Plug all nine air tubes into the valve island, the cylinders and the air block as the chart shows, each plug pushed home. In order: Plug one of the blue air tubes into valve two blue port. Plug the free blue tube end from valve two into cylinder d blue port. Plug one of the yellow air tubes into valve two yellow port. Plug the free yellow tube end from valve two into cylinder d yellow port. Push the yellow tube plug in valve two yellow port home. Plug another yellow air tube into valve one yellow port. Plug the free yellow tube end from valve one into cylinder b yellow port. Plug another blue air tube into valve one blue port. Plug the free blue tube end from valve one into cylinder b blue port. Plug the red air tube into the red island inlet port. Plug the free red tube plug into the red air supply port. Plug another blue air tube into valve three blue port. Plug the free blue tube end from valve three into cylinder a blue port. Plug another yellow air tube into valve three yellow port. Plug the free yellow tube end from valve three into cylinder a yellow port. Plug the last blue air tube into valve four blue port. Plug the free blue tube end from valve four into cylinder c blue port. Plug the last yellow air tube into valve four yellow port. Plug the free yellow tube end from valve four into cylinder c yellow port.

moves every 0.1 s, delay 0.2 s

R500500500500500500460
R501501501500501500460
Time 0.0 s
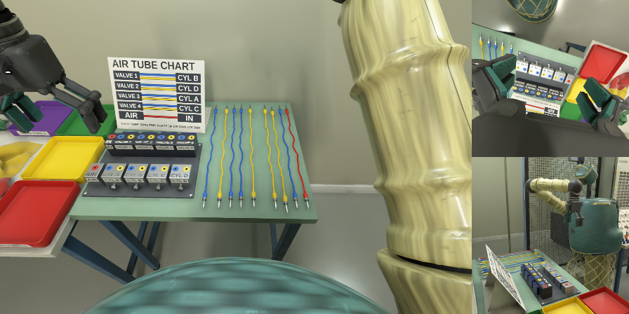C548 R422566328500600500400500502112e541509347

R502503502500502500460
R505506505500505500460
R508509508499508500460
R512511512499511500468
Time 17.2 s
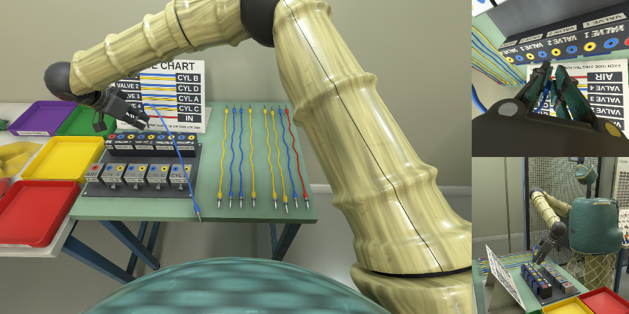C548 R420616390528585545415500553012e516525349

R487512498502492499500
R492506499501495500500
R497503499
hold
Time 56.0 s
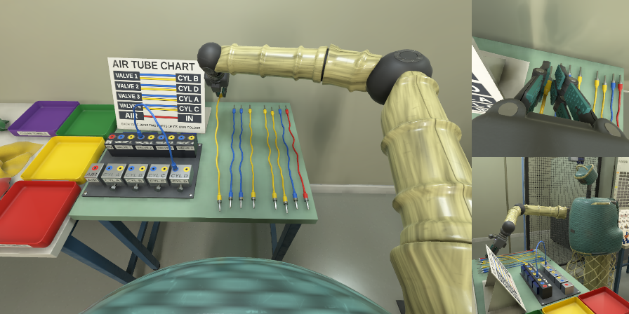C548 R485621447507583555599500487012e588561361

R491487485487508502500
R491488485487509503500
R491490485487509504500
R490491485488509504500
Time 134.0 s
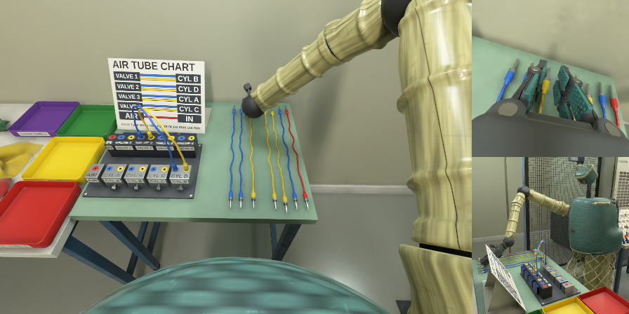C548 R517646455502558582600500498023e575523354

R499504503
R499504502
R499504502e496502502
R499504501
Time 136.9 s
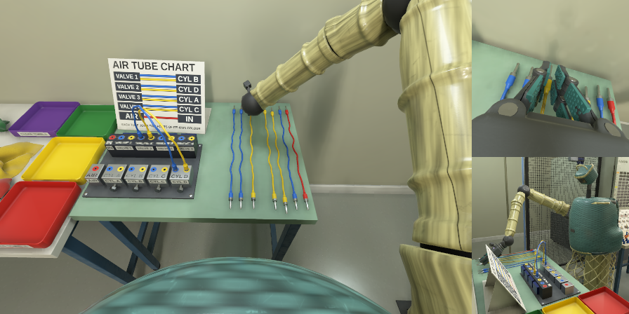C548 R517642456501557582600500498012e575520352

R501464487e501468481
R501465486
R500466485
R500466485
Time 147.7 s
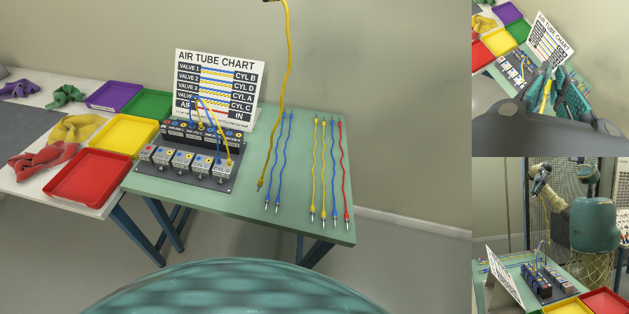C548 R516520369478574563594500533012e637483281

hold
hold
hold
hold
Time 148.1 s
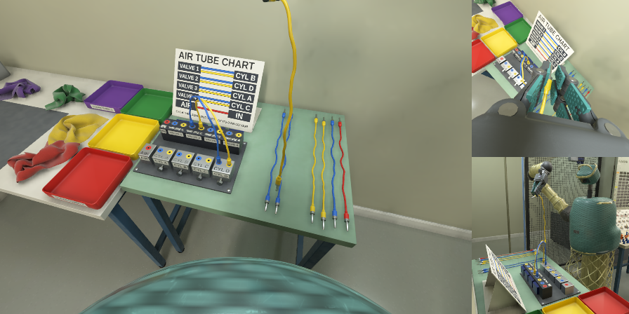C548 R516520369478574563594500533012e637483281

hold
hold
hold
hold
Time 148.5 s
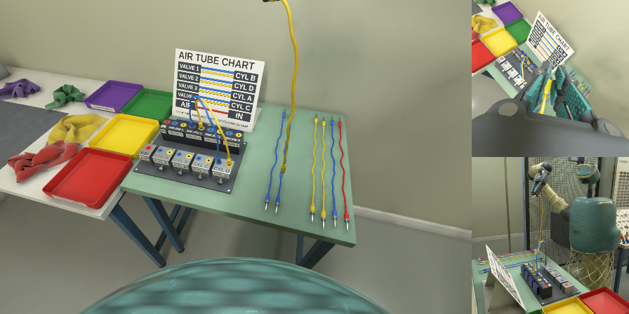C548 R516520369478574563594500533012e637483281

hold
hold
hold
hold
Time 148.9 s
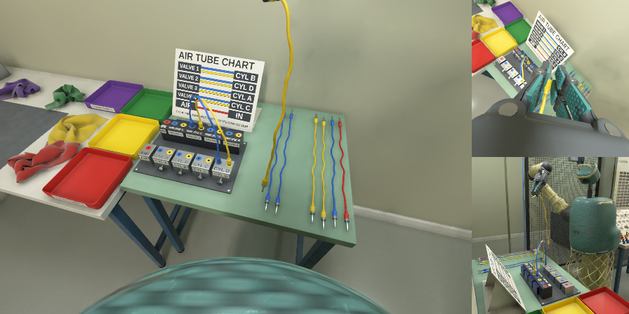C548 R516520369478574563594500533012e637483281

hold
hold
hold
R497500499500499500500
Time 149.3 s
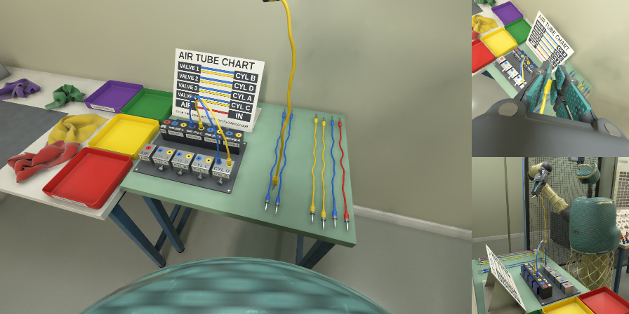C548 R516520369478574563594500533012e637483281

R495500497
R491500495499497499500
R486499494498495499500
R480499492498494500500
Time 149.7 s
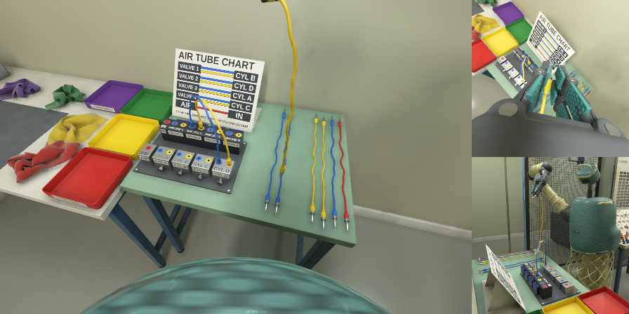C548 R515520368477574563594500534012e637483281

R477499490498493500500
R474499488498491499500
R472499488498490499500
R470500489497490499500
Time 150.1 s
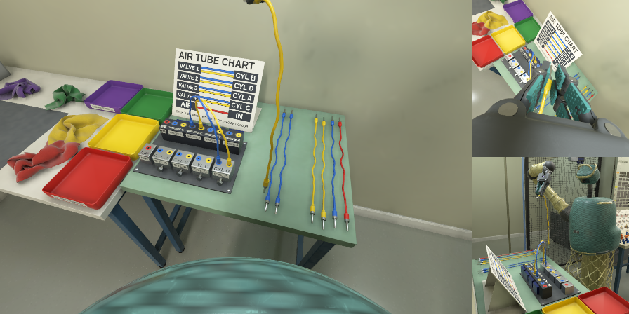C548 R507520364473576559591500542012e634481284

R470499489497490499500
R471500487498490499500
R472500486498490499500
R472500487497490498500
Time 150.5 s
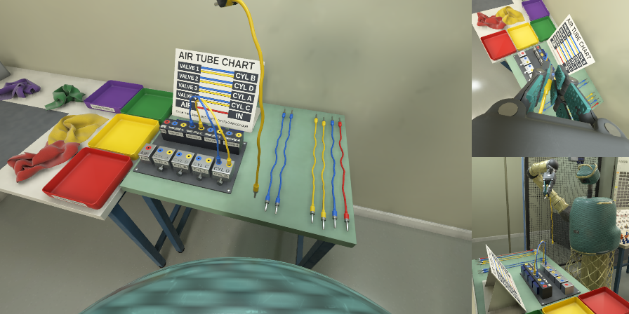C548 R495520359466579552584500555012e627479289

R471500489497490498500
R470501489497490498500
R471500489498490498500
R471501489498490498500
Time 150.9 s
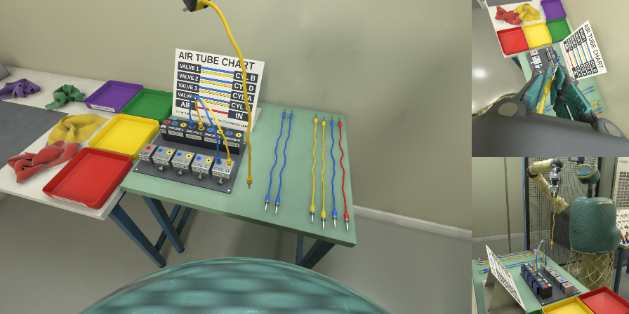C548 R482520354462582543574500567012e620478295

R471503490498489498500
R472504490498489498500
R473506489498489498500
R473506489498489498500
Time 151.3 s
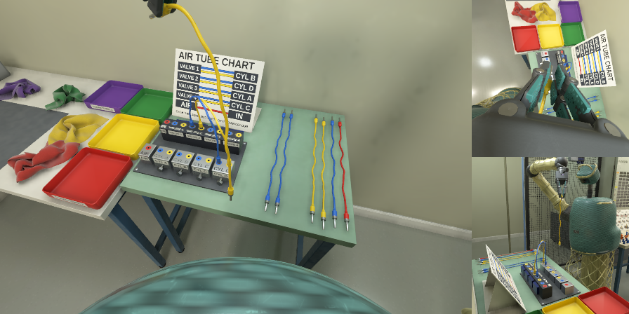C548 R470520349458584535563499577012e611477303

R472507490498490498500
R470508491498490498500
R470509492498489497500
R471511490498489496500
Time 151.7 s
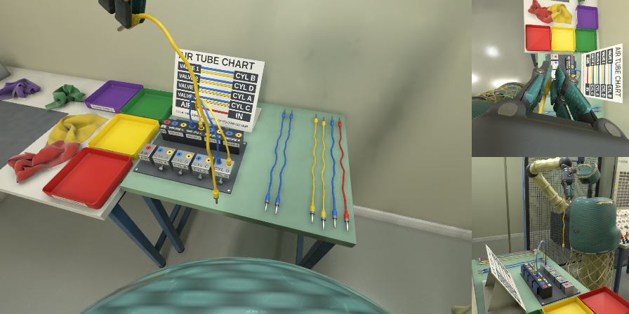C548 R458523344457587525550500587012e601478310

R472513489498489496500
R474516491498490494500
R477519495497491492500
R482524499497493491500
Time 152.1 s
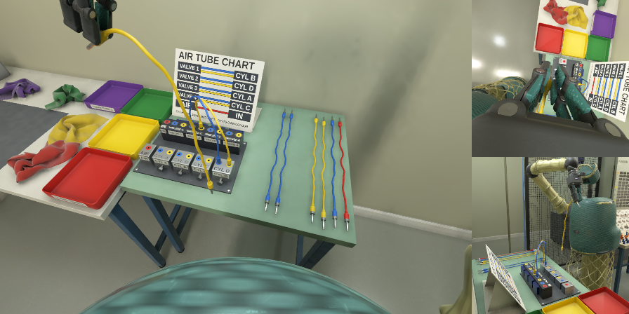C548 R445528340458590516535500594012e589479319

R487529501497495490500
R490532501497496489500
R490532500498497489500
R490532500498498489500
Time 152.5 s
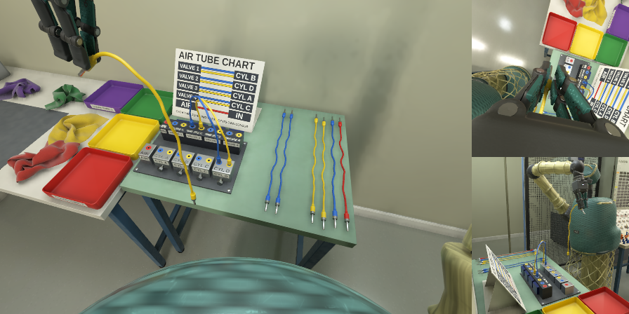C548 R437539339470595507525500597012e575482326

R492531500498498489500
R493529500498498489500
R494526499498498490500
R495521498499498492500
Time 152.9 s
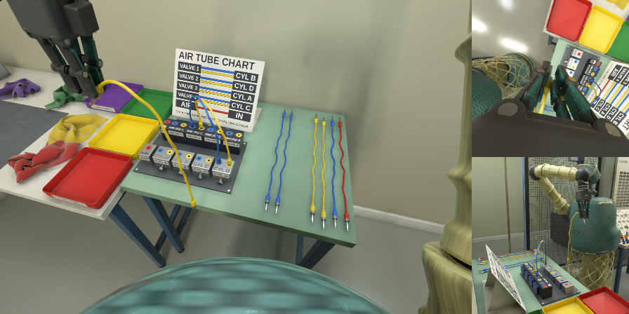C548 R433553339486599503521500598012e561485330

R496516499499498494500
R498510500499499496500
R499506500500500497500
R499502500
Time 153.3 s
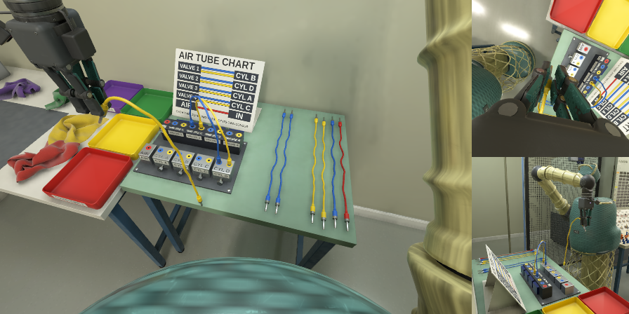C548 R431562339498600500518500598012e551487332

hold
hold
hold
hold
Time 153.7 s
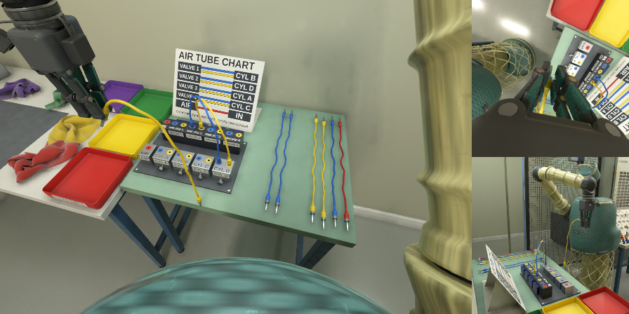C548 R430564339500600500518500598012e549487332

hold
R500502503500499499500
R501504508499498497500
R502508515499496495500
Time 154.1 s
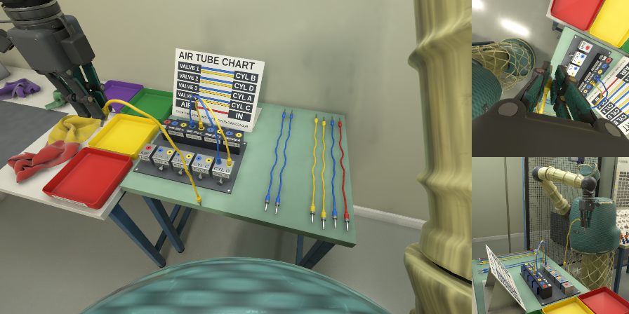C548 R430564339500600500518500598012e549487332

R502512521499495492500
R502517527499494490500
R502520531499493488500
R502521531500493488500
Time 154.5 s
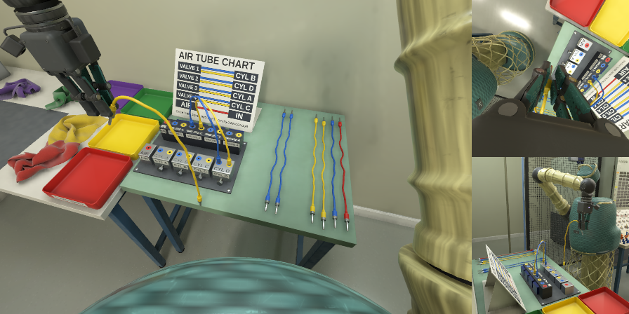C548 R431567345508600499512500599012e545491335

R501522530500493488500
R501522530501493488500
R502523530501492489500
R503524529501492490500
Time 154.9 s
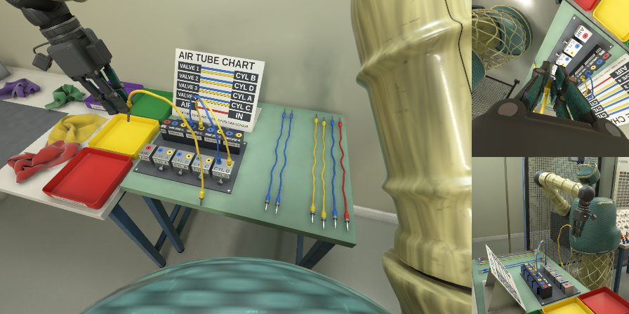C548 R432576359525597498502501600012e534498339

R504523528501492491500
R504522527502492492500
R504522527502492493500
R506523528502491494500
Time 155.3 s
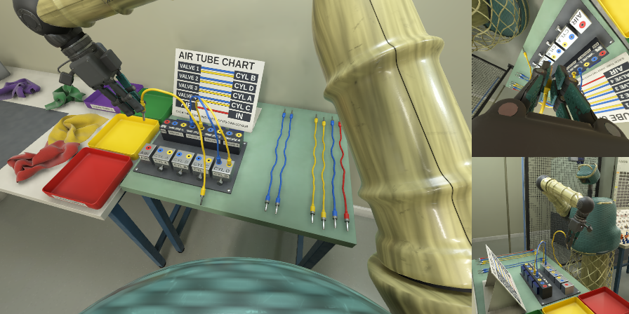C548 R433587372539592502491501600012e524506341

R507524528502491495500e490512504
R509525527502490495500
R509524525502490495500
R508524525502490495500
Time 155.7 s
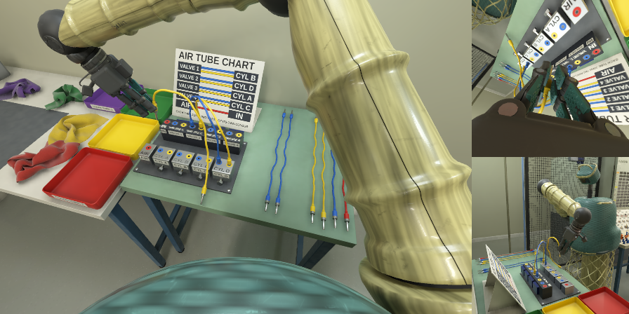C548 R435597384547588509478501598012e519512344

R508525526502490496500
R508524526502491497500
R509523526502491497500
R510523525502491498500
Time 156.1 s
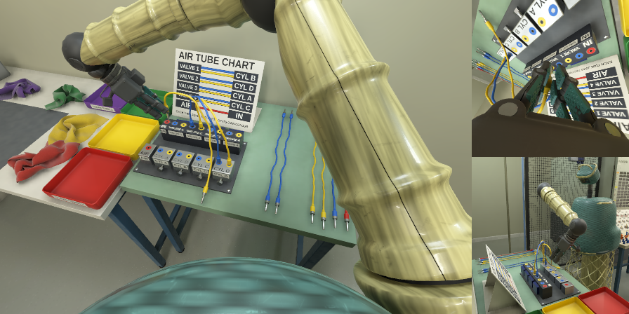C548 R439608395551584518465501593012e517519346

R511525522501492499500
R509524517501493500500
R507522512501495501500
R503516506
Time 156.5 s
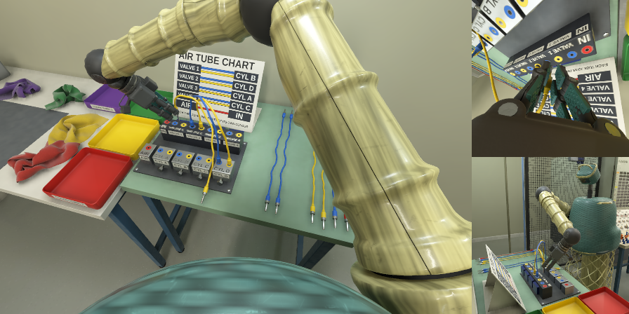C548 R443618406551582526453501588012e517525349

R500510502
R499505500
hold
hold
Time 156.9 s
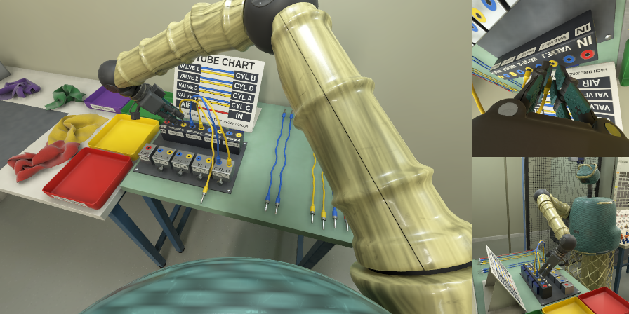C548 R445626409549582528450500586012e518529351

hold
hold
R499499501500500499500
R499500501
R499502500
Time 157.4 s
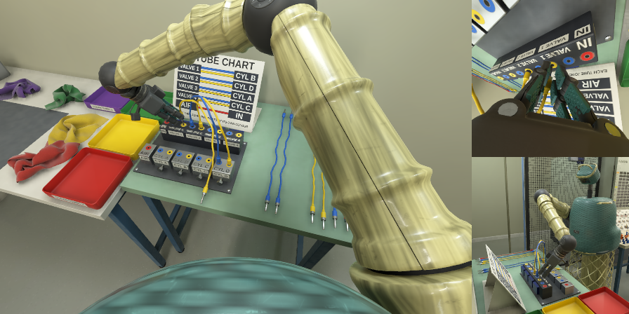C548 R445626409549582529450500586012e518529351

R500502500
R500502501
R500503501
R500504500
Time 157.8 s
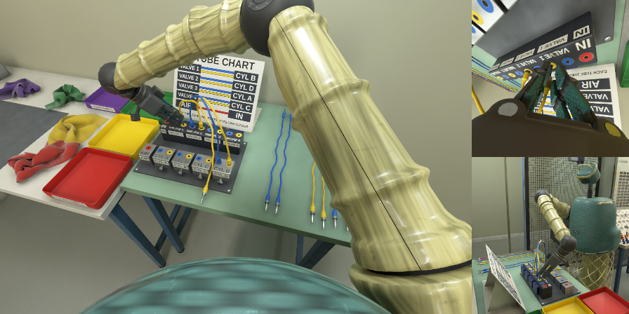C548 R445627410550582529450501586012e517530351

R500504500
R500505501
hold
R500501501
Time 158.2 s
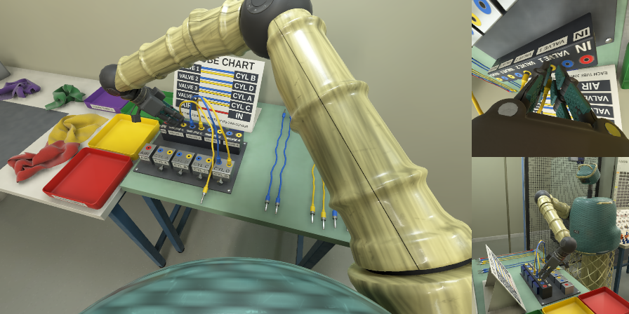C548 R445629410550582528450501586012e517531352

hold
hold
R500500501499500503514
R500499501498500506505
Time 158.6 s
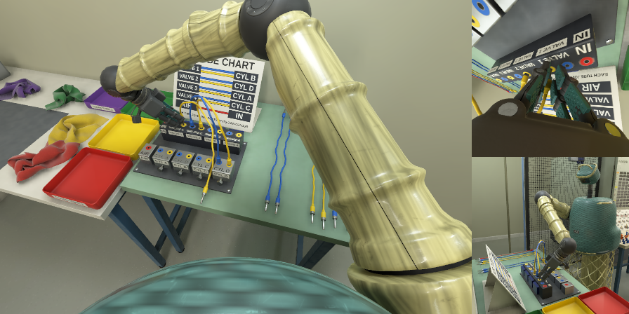C548 R445629410550582528450501586012e516531352

R501498500496500509500
R501498499494500512500
R501498500493500513500
R501499500492500513500
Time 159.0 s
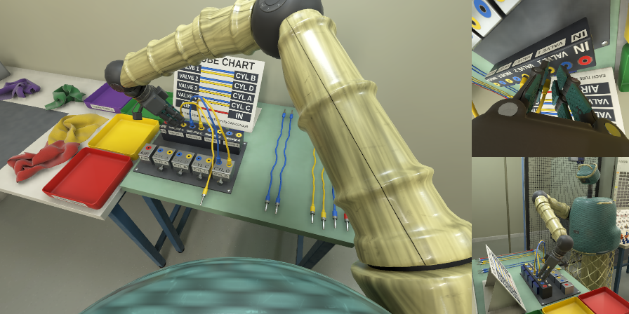C548 R445629410542588524450500587017e522531353

R501499500493500513500
R502498500493500512500
R502498500494500510500
R501499500496500508500
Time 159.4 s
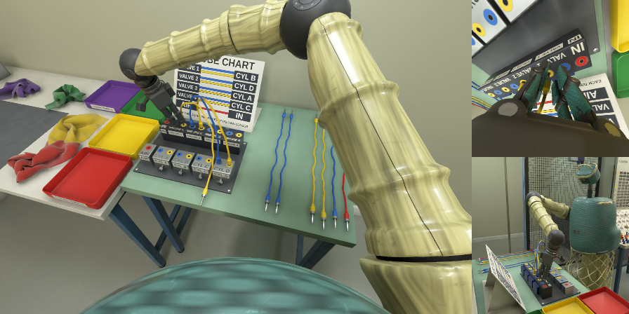C548 R445628410524596514450499587017e535533357

R501500500498500504500
hold
hold
hold
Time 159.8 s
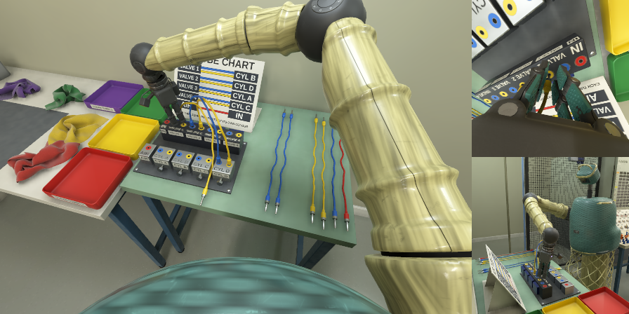C548 R446628410515598509450499587017e543536359

R500500500500500500482
hold
R500499500
hold
hold
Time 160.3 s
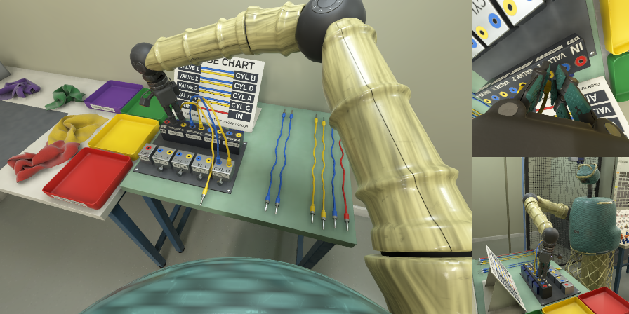C548 R446628410515598509450499587013e543536359

hold
R500501500
R500502500
R500503500
R500505500
R500506500
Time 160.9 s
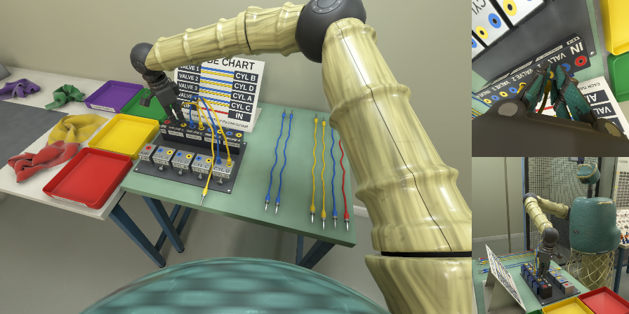C548 R446628410515598509450499587012e543536359

R500508500
R499508500
R500508500
R500509499
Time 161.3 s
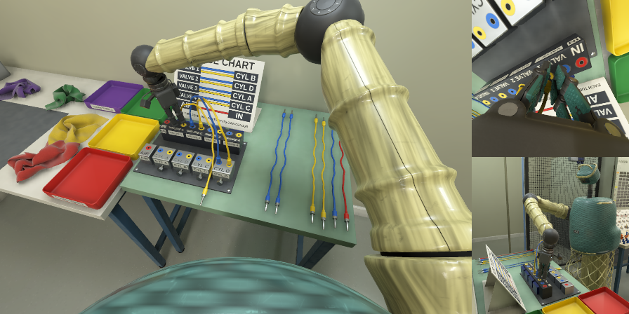C548 R446630410515598509450499587012e542537360

R500510499
R499512500
R500512500498500500500
R500511500
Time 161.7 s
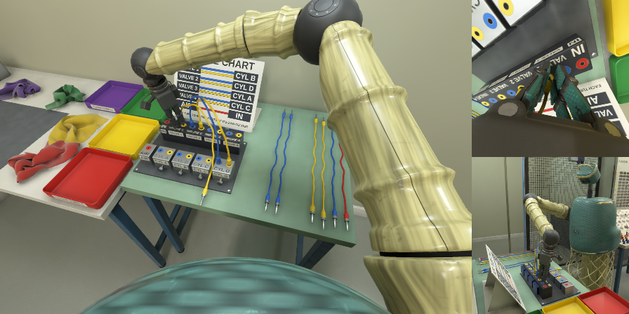C548 R445631410516598510450499587012e542537360

R500509499
R500508499
hold
hold
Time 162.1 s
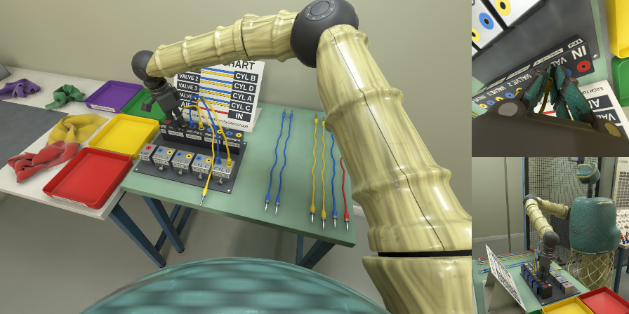C548 R445633410516598509450500587012e541539360

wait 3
R500505500
R500503500
R500501500
R501499500
R501498500
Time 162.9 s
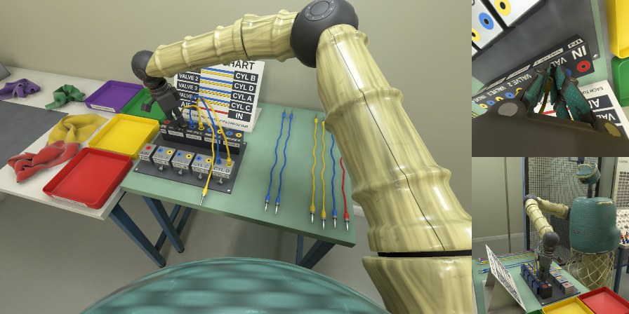C548 R445633410516598509450500587012e541539360

hold
hold
R500498500500500500500
hold
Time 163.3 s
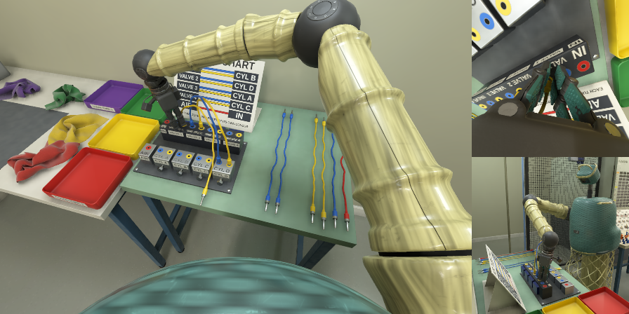C548 R446633410515598508450500587012e542539360

hold
hold
hold
R501497499
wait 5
R500497499500500499515
R500497499500500499511
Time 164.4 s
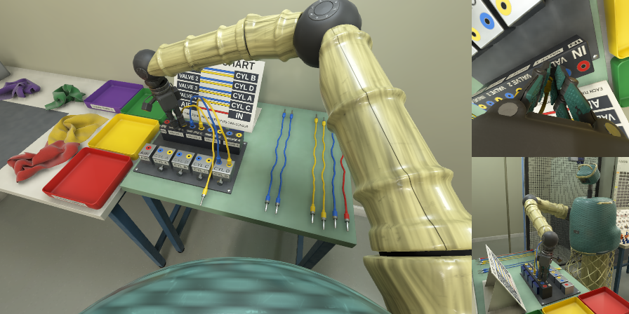C548 R446633410515599508450500586012e543539360

R500498499
R500501500500500500500
hold
hold
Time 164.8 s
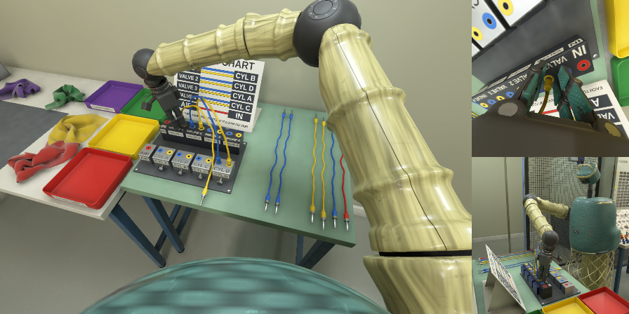C548 R446632410515598509450500586023e542539360

hold
hold
hold
hold
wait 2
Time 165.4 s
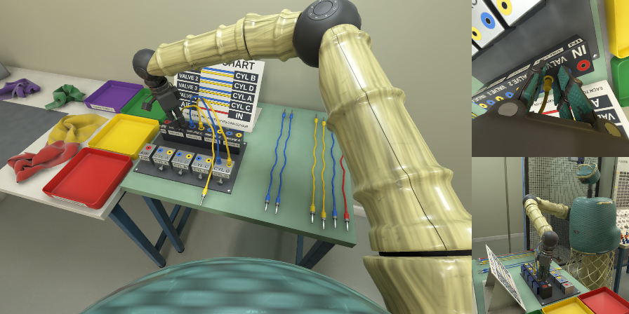C548 R446632410515598508450500586023e542539360

R499496499
R497491498
R493484497
R489479494500500501500e494488495
R487477488499500502500
R488476481498498503500
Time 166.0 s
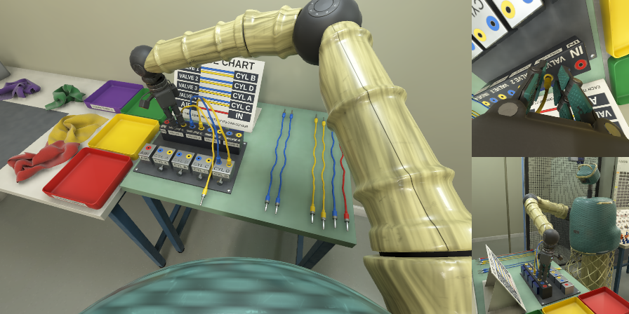C548 R444629409515598509450500586023e541537359

R491480473497494504500
R492485467497490504500
R493489465497488503500
R494491466497487503500
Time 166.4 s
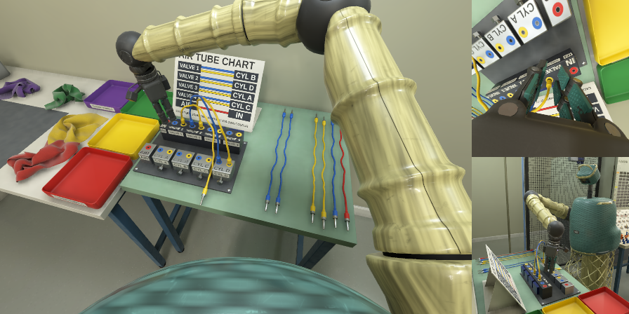C548 R439618401510599507446500584023e542531357

R494494467497486503500
R494495468497486503500
R493496468496486503500
R494498467495486504500
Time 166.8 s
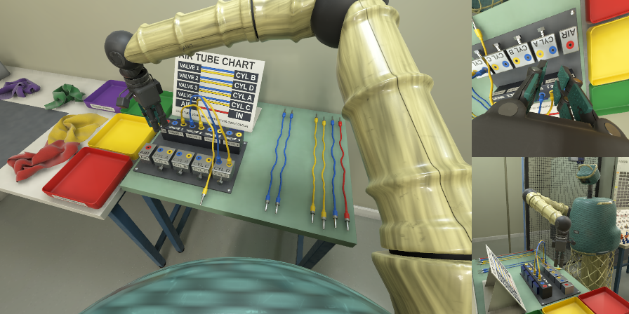C548 R436614386505600505431500572023e547528357

R499502465493487504500
R506504463492489504500
R513506465492490505500
R517508468492491505500
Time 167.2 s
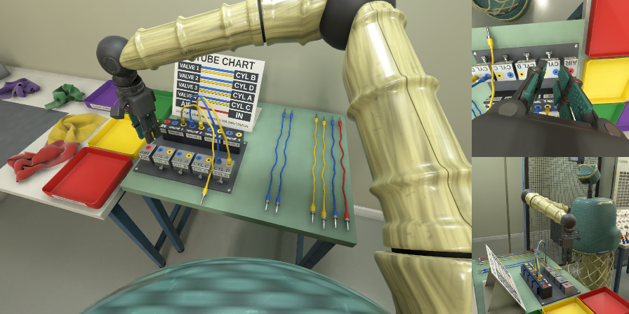C548 R434614372499600498417500556023e552530358

R521510471491491504500
R523510472491492503500
R524512474491493503500
R525514478491493504500e530520503
